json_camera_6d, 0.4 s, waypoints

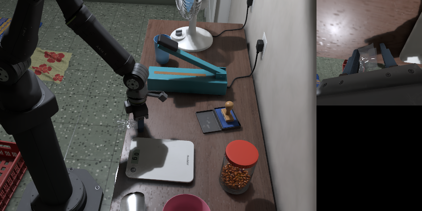R -73 65 1259, -1 71 70, 31 67 -67, 53. Camera 1759, 0 -72 -70
{"arm": {"position": [-0.073, 0.065, 1.259], "rotation": [0.951, -0.213, 0.224, 0.309, 0.672, -0.673], "gripper": 0.053}}

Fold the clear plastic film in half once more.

{"arm": {"position": [-0.085, 0.069, 1.260], "rotation": [0.951, -0.212, 0.227, 0.310, 0.667, -0.678], "gripper": 0.053}}
